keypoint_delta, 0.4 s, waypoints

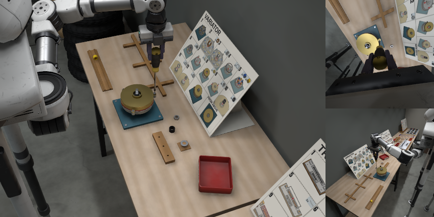R -3 888 1120, 0 100 0, 98 0 21, 31. Base. Camera 1982, 2 72 70, 100 -3 0

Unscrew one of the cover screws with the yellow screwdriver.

R503509498531499520468499482 B500500500
